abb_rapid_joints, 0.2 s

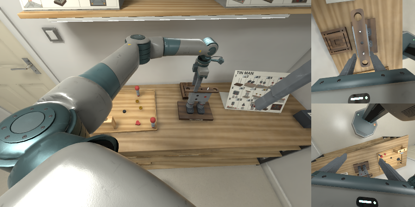R joints 104 36 -63 124 -59 99 -99, 410 -109 1360, -4 19 -98, -26 95 20, 128. L joints 83 26 -90 70 -95 85 -12, 737 185 1036, 0 0 -100, -83 -56 -1, 53. Torso joints 863. Base. Head 36 51. Camera 119 44 1582, 50 37 -78, 59 -81 0
T_ROB_R: MoveAbsJ [104.1,36.0,-63.5,124.1,-58.7,99.5,-98.5], vmax, fine, tool0;
T_ROB_R: g_MoveTo 128.0;
T_ROB_L: MoveAbsJ [82.9,25.8,-89.7,69.9,-95.5,84.9,-11.7], vmax, fine, tool0;
T_ROB_L: g_MoveTo 53.2;
Set_torso [862.7];
Set_base [0.0,0.0,0.0];
Set_head [36.3,50.9];

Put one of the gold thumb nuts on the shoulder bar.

T_ROB_R: MoveAbsJ [104.1,36.0,-63.5,124.2,-58.8,99.4,-98.5], vmax, fine, tool0;
T_ROB_L: MoveAbsJ [84.3,32.5,-90.7,77.5,-94.1,85.1,-8.0], vmax, fine, tool0;
T_ROB_L: g_MoveTo 48.7;
Set_torso [863.7];
